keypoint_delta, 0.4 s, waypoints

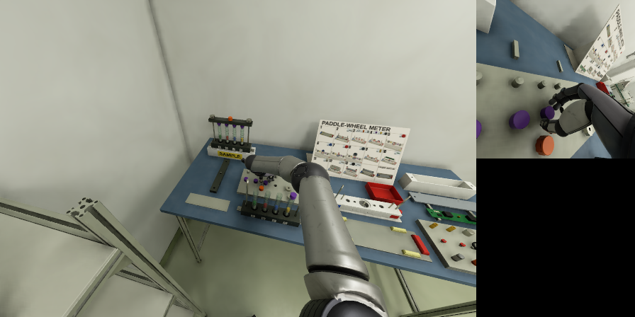R 143 620 556, 0 100 0, 90 0 44, 27, tips 13 19 104, 20 59 105, 5 59 106, -9 33 55. Base. Head -24 40. Camera 1506, 0 64 77, 100 0 0

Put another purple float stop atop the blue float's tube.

R500503500513500506489500494t500506500i500492500m500490500r500500500 B500500500
